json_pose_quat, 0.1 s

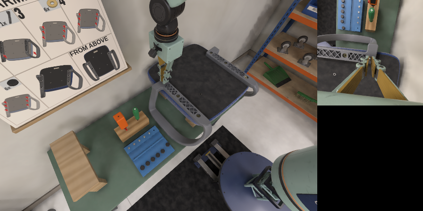R 212 -781 261, 0 0 -100, -2 -100 0, 9. Base. Camera 544 -409 841, -31 -39 -87, -78 63 -1
{"arm": {"position": [0.212, -0.781, 0.261], "rotation": [0.001, -1.000, 0.008, -0.001], "gripper": 0.009}, "base": [0.000, 0.000, 0.000]}

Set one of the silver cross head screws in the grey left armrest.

{"arm": {"position": [0.213, -0.780, 0.256], "rotation": [0.001, -1.000, 0.008, -0.002], "gripper": 0.000}}
